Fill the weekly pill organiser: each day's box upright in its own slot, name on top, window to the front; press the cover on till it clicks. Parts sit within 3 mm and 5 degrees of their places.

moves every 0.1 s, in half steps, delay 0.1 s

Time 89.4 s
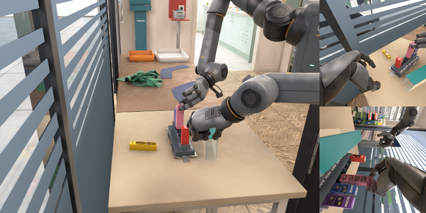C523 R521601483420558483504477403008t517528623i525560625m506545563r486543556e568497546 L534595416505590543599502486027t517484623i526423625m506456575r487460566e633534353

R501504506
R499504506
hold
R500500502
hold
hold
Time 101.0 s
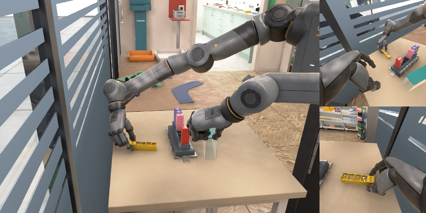C523 R476633466550586488468505405011t517528624i525566625m506544575r487540567e538559497 L534595416505590543599502486027t517484623i526423625m506456575r487460566e632534353

Rt500502499i500498499
Rt501507497i500492497m500500499r500500499
Rt501513495i499487495m500500497r500500497
Rt502517495i499484495
Rm500500497r500500497
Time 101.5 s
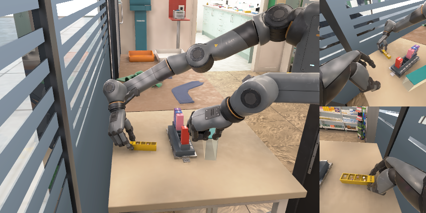C523 R476633466550586488468505405006t516531623i525563625m506544574r487540566e538559497 L534595416505590543599502486027t517484623i526423625m506456575r487460566e632534353

Ri499485495m500500497r500500497
Rm500500497r500500497
Rm500500497r500500497
hold
R505500503500502498500m500500497r500500497e497490513
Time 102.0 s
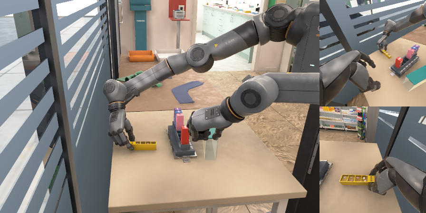C523 R476633466550586488468505405005t515532623i525563625m506544569r487540561e538559497 L534595416505590543599502486027t517484623i526423625m506456575r487460566e632534353

R507490503e494474536
R502466502500500502500
R500440500499498506500t505515495m500500497r500501498
R509428504500498508500
R520422506499500513500e515416591
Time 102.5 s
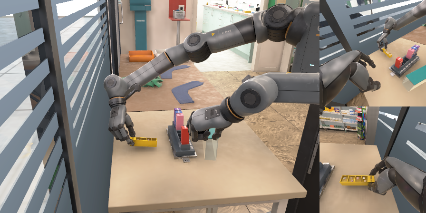C523 R476627467549586488468505405005t515532623i525563625m506544566r487541558e536548509 L533595416505590543599502486027t517484623i526423625m506456575r487460566e632534353

R530418507496500519500i499484494m500501499r500502499
R536420504494498526500
R535432502493500530500
R535444500493500534500
R534454498493500534500
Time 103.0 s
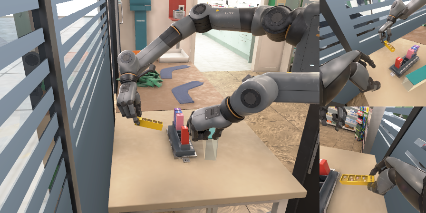C523 R482607468530594485468495405006t516531623i525563625m506545563r486543556e544523532 L534595416505590543599502486027t517484623i526423625m506456575r487460566e632534353

R532462497493498534500
R532472495493498534500
R530478497493500534500
R529484500493500532500
R525486502495500532500
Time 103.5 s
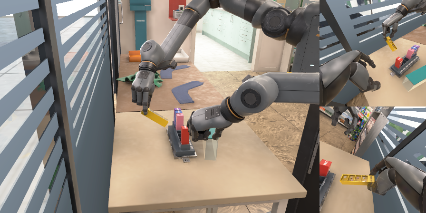C523 R489598467498598479473480406006t516531623i525563625m506545563r486543556e554501537 L534595416505590543599502486027t517484623i526423625m506456575r487460566e632534353

R523492503495500532500
R523496503496500530500
R523498501496500530500
R522500499496500530500
R520500499498500527500
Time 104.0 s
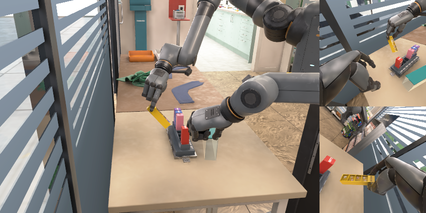C523 R494596468471592474480468407006t516531623i525563625m506545563r486543556e562495541 L534595416505590543599502486027t517484623i526423625m506456575r487460566e632534353

R515500501498500519500
R508502500501500512500
hold
R500500500
hold
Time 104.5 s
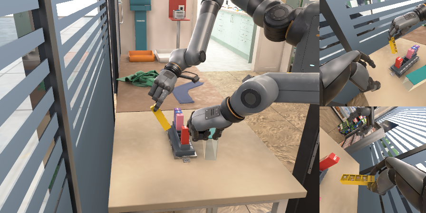C523 R497596467457586473486464408006t516531623i525563625m506545563r486543556e564494542 L534595416505590543599502486027t517484623i526423625m506456575r487460566e632534353

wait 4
R502498498498500500500
hold
hold
hold
R499500496 L501500496
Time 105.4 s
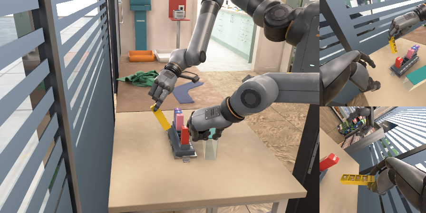C523 R497596467457586472486463408006t516531623i525563625m506545563r486543556e564494542 L534595416505590543599502486027t517484623i526423625m506456575r487460566e632534353

R497500488500498500500 L500500492500498500500 B498500496
R494500483 L499500486 B496500491
R494498481500498500500 L496500484500498500500 B495500486
R491498479500496500500 L496498482 B494500482
R488500474500496500500 L497498476500496500500 B493500480
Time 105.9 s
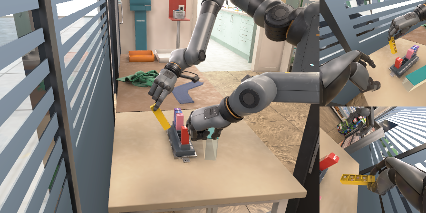C523 R497595469457586473485463408006t516531623i525563625m506545563r486543556e565496544 L533595417505590544599502485027t517484623i526423625m506456575r487460566e632534354

R488500464500496500500 L497500470500494500500 B492500480
R490498457500494500500t505515496 L500500463500494500500 B493500482
R492498455500494502500 L501500461500494500500 B494500484
R493500459500494500500 L505500466500494500500 B495500487
R494500464500494500500 L505500470500494500500 B497500492
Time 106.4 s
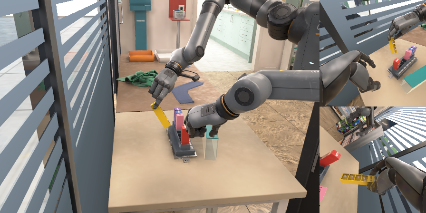C523 R497596472456586474483463408006t517531623i525562625m506545563r486543556e568500551 L532595420506590543599502483027t517484623i526423625m506456575r487460566e630534356

R498498472500494500500 L505500478500496500500
R501498475500496500500 L506500480500496500500
R499500480 L505500485
R499500488500498500500 L504500489500498500500
hold
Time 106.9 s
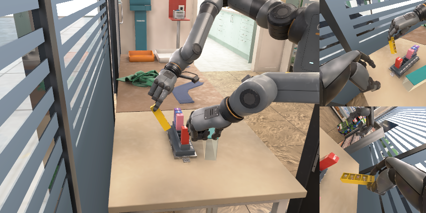C523 R497596467457586473486463408006t518531624i525562625m506545563r486543556e566503551 L533595416505590544599502486027t517484623i526423625m506456575r487460566e632534354

hold
hold
hold
hold
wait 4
Re499494494
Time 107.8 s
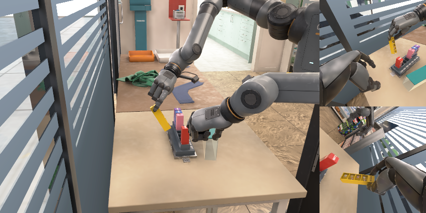C523 R497596467457586472486463408006t518531624i525562625m506545563r486543556e565503551 L533595415505590543599502486027t517484623i526423625m506456575r487460566e633534354

hold
hold
Rt503516495e498494492
hold
hold
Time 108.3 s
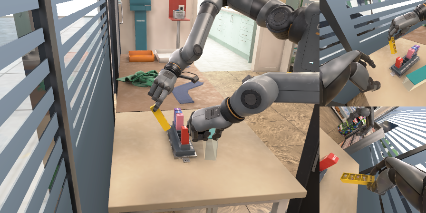C523 R497595467457586472486463408006t518531624i525562625m506545563r486543556e565502550 L533595415505590543599502486027t517484623i526423625m506456575r487460566e633534354

Re498492492
hold
Re496490491
R500498498501500504500
R504502499502500508500
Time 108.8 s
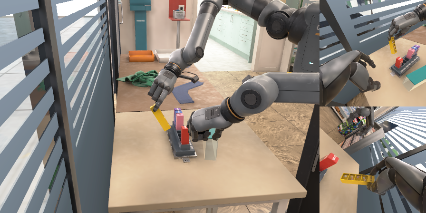C523 R497595467457586472486463408006t517531623i525562625m506545563r486543556e565500548 L533595415505590543599502486027t517484623i526423625m506456575r487460566e633534354

R506500499504500516500
R510502500505500521500
R515504503508500527500
R521504501509500529500
R530506504509500531500
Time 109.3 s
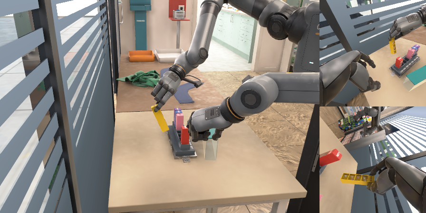C523 R498596467443579476492465407006t517531623i525562625m506545563r486543556e564499547 L533595415505590543599502486027t517484623i526423625m506456575r487460566e633534354

R538508506507498531500
R549508509507498531500
R558510511507500529500
R564514512508500525500
R564516510505500521500
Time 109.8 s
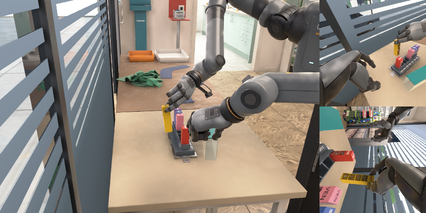C523 R508597469423561480502471404006t517531623i525562625m506545563r486543556e564500548 L533595415505590543599502486027t517484623i526423625m506456575r487460566e633534354

R557516506503500514500
R544516504502500508500t502515496
R530512504501500504500
R517506502500500502500
R508502500
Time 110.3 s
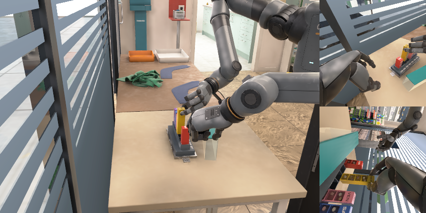C523 R522601471416552482505475403006t516531624i525562625m506545563r486543556e565507552 L533595415505590543599502486027t517484623i526423625m506456575r487460566e633534354

hold
hold
hold
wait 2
R500500502
Rt504516495
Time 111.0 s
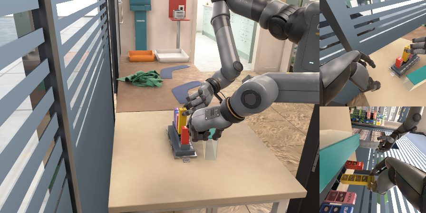C523 R522601472416552482505475403006t516531624i525562624m506545563r486543556e565507552 L533595415505590543599502486027t517484623i526423625m506456575r487460566e633534354

hold
R500500500
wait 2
R500500500
R500502500498500500500e508510508
R500504500
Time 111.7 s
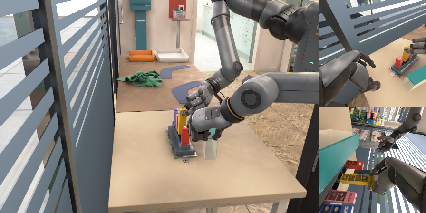C523 R522601472416552482505474403006t516531623i525562625m506545563r486543556e565507552 L533595415505590543599502486027t517484623i526423625m506456575r487460566e633534354

R500504502496502499500
R500502498
R502506498496500499500e515524519
hold
R500502500
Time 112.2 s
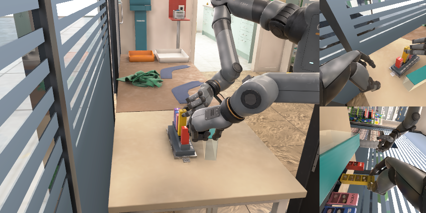C523 R522603471417552481504471404006t516531623i525562625m506545563r486543556e568512556 L533595415505590543599502486027t517484623i526423625m506456575r487460566e633534354

hold
hold
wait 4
R502502500
R502502498
R500502498
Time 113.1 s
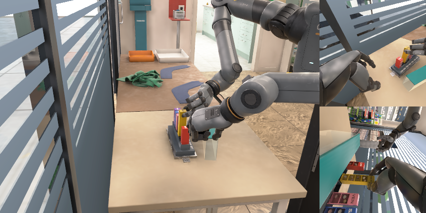C523 R522603471417552480505471404006t516531623i525562625m506545563r486543556e569513557 L533595415505590543599502486027t517484623i526423625m506456575r487460566e633534354

hold
R500504500t505515495
R500506500
R502506500
R502506500
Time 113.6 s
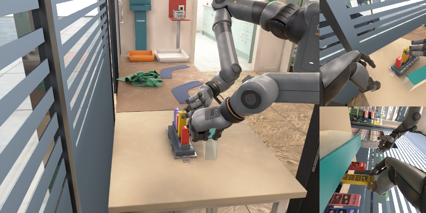C523 R522604471417551480505471404006t517531623i525562625m506545563r486543556e570516559 L533595415505590543599502486027t517484623i526423625m506456575r487460566e633534354

R500506500
R500508500
R500510500
R500508500
R502508500
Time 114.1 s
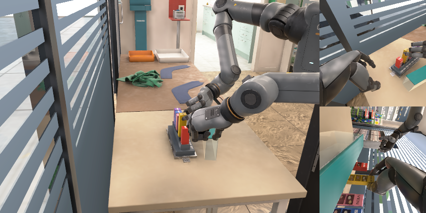C523 R522606471417551481504471404006t517531623i525562624m506545563r486543556e572520561 L533595415505590543599502486027t517484623i526423625m506456575r487460566e633534354

R502506500
R500504500
hold
hold
Rt504514496i499487495
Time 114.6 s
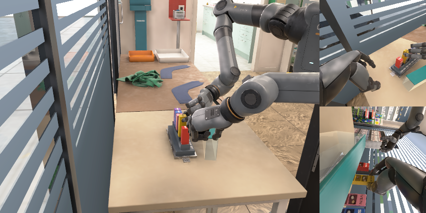C523 R522608471417551480505471404007t517530623i525563624m506545563r486543556e573522562 L533595415505590543599502486027t517484623i526423625m506456575r487460566e633534354

Rt502506498i500494498
Rt500499500i500501500
Rt500499500
Rt500499500i500502500
Rt500498500i500502500
Rt500496500i500504500
Rt501492500i501507500m500499505r500498504
Rt500494500i500505500m500498507r500497506
Rt500496500i500503500m500499508r500498507
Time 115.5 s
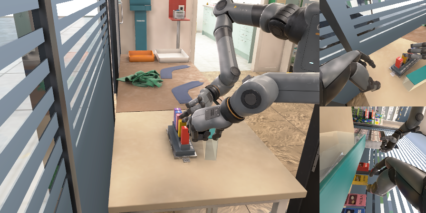C523 R522608471417551480505471404015t517525623i525568625m506545564r486543557e573522562 L533595415505590543599502486027t517484623i526423625m506456575r487460566e633534354

Ri500501500m500500506r500499506
Rm500500505r500500505
Rm500500503
hold
hold
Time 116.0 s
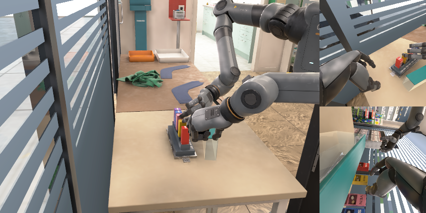C523 R522608471417551480505471404020t517521623i526571625m506544574r487540566e573522562 L533595415505590543599502486027t517484623i526423625m506456575r487460566e633534354

hold
R502494500e502496502 L500502500e498498502
R502484500e502488502 Le498492502
R500476500e502478502 Le499488504
R500470500e500470500 Le499486504
R500464500e500466500 Le499482504
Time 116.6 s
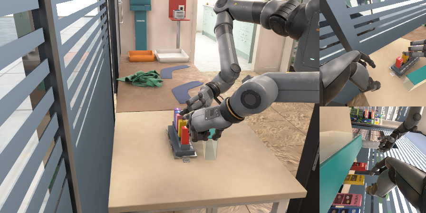C523 R522604471417551480505471404020t517521623i526571625m506544574r487540566e573520562 L533595415505590544599502486027t517484623i526423625m506456575r487460566e632533354

R500466500e500464500 Le499484506
R500464500e500466502 Le499482506
R500468500e502470502 L500500500e499484506
R500474500e500474502 Le499486504
R500480500e500482500 L502498500e499490504
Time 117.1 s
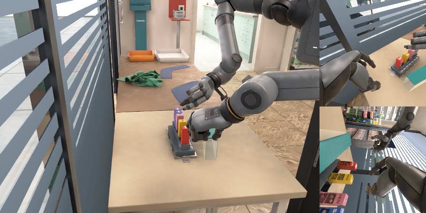C523 R522594471417552480505471404020t517521623i526571625m506544574r487540566e573510562 L533595415505590544599502486027t517484623i526423625m506456575r487460566e632528356

R500490500
R500496500
hold
hold
hold
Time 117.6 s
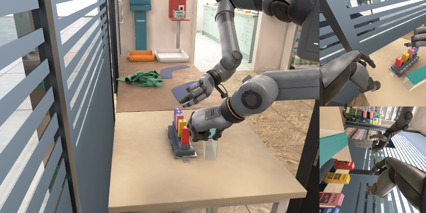C523 R522593471417551480504471404020t517521623i526571625m506544574r487540566e573508562 L534595415505590543599502486027t517484623i526423625m506456575r487460566e632527356

hold
L500500498
R500500502 L499500496 B499500498
R501500504 L499500496 B499500497
R501500506 L499500494500498500500 B498500495
R501500506500502500500 L498500492 B498500493
R502498508 L498498490 B497500491
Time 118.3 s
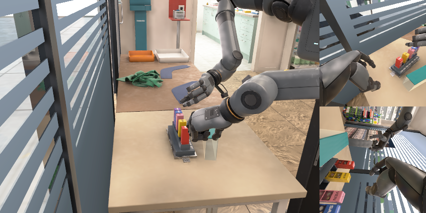C523 R523593474416552481504471404020t517521623i526571625m506544574r487540566e575507563 L533595416505590544599502486027t517484623i526423625m506456575r487460566e631527357

R502498508500502500500 L499498488500498500500 B497500490
R501500506 L500500484500496500500 B496500490
R501500504 L501500479500496500500 B496500489
R501500504 L501500475500496500500 B495500487
R501500504500502500500 L498500474500496500500 B494500486
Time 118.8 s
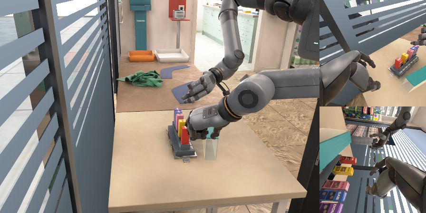C523 R525593482416552486499471404020t517521623i526571625m506544574r487540566e580505568 L532595417505590543599502485027t517484623i526423625m506456575r487460566e630527358

R499500506 L498500472500496500500 B494500484
R501498506 L499498469500496500500 B494500483
R501498506 L500498465500494500500 B493500482
R501500504500502500500 L502500463500492500500 B493500482
R501500504 L501500461500492500500 B493500481
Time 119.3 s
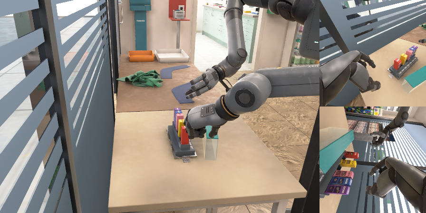C523 R529593492415552491492471405020t517521623i526571625m506544574r487540566e587504573 L532595419506590543599502483027t517484623i526423625m506456575r487460566e629526359

R501498504 L501500459500494500500e511490487 B492500480
R501500504 L498500457500494500500 B491500478
R503500503 L500498455500492500500 B491500478
R503500505500502500500 L501500452500492500500 B491500477
L501500451500492500500 B491500477
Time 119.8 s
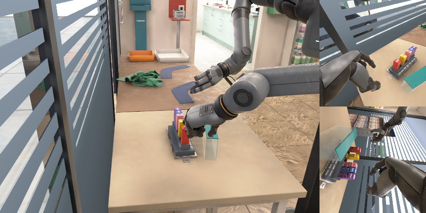C523 R535593506414552498484471406020t517521623i526571625m506544574r487540566e599503581 L531595420506590544598502483027t517484623i526423625m506456575r487460566e628525361

R500500502 L501500451500490500500 B491500476
L501500449500490500500 B491500476
R500500502 L500500447500492500500 B491500475
L500500447500492500500 B490500475
R502498502 L500498447500490500500e516488482 B490500475
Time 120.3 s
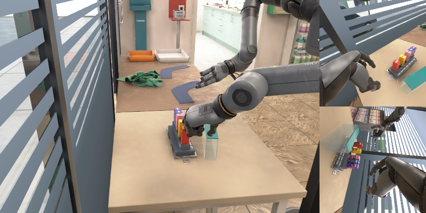C523 R544593522415552508474471408020t517521623i526571625m506544574r487540566e616503590 L531595421506590544598502482027t517484623i526423625m506456575r487460566e627525363

R502498502 L502498446498490500500 B491500475
R500500500 L502498444500490500500 B491500475
L502502444500490500500 B490500475
L501502442500490500500 B490500475
L502498446500492500500 B491500475
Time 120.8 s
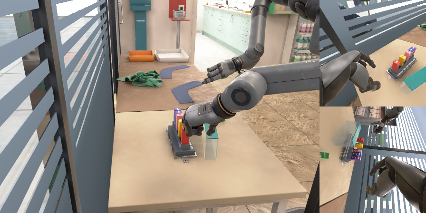C523 R553593535416552515467471410020t517521623i526571625m506544574r487540566e628502595 L530595422506590543598502482027t517484623i526423625m506456575r487460566e627523363

L502500446500490500500 B491500476
R497500497 L502502444500490500500 B491500477
L502500446500492500500e517488484 B491500478
L502498446500492500500 B491500478
L501498449500490500500 B491500478
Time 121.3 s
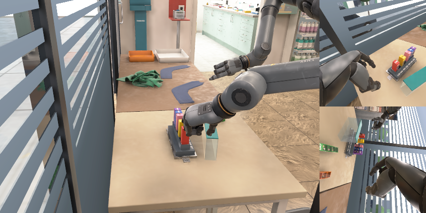C523 R563593547417552522459471414020t517521623i526571625m506544574r487540566e644502600 L531595422506590543598502482027t517484623i526423625m506456575r487460566e627521365

R502500498 L503500452500490498500 B492500479
R499500496 L501500452500492500500 B492500480
R497500497500498500500 L502500454500492500500 B493500481
R497500497 L502500454500492500500 B493500482
R497500497 L503500458500494500500 B494500483
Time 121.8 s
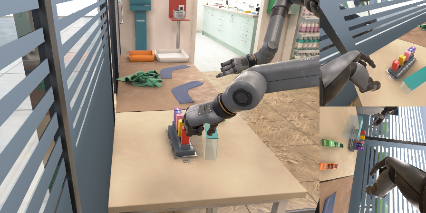C523 R573592556419552528453471417020t517521623i526571625m506544574r487540566e658503604 L531595422506590544598502482027t517484623i526423625m506456575r487460566e627520366

R497500495 L503502458500494500500 B494500485
L504500462500492500500 B494500486
R497500495500498500500 L502500465500492500500 B495500487
L503500467500494500500 B495500488
R497500497 L502500471500496500500e508490492 B496500489
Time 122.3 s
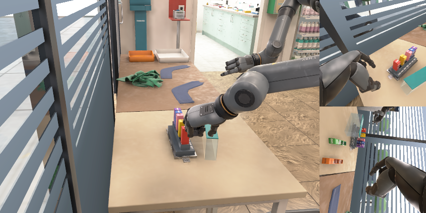C523 R580593562421552532449471419020t517521623i526571625m506544574r487540566e669504606 L531595421506590544599502483027t517484623i526423625m506456575r487460566e628519366

R497500497 L504500472498496500500 B496500491
R497500495500498500500 L503500477498496500500 B497500492
R497498495 L503502479500496498500 B497500494
R495498495 L504500481 B498500495
R495500495500498500500 L503500485500498500500 B499500497
